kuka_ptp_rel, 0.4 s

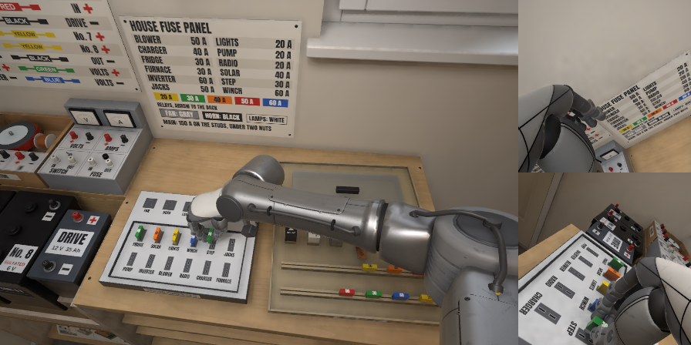R joints 59 42 -76 96 87 -39 -27, 609 -45 74, -1 6 -100, 11 99 6, 3, tips 17 41 134, 26 60 135, 7 59 135, -11 47 60. L joints 98 41 -48 93 69 -106 66, 688 70 619, 0 0 -100, -100 0 0, 104, tips 9 10 133, 25 -112 135, 7 -113 135, -11 -113 131. Torso joints 834. Base. Camera 257 -187 711, 65 4 -76, 2 -100 -3

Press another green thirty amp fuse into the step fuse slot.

R: PTP_REL {A1 -0.15, A2 -0.19, A3 0.00, A4 -0.34, A5 0.04, A6 0.06, A7 -0.30}
R: GRIP(0.3)
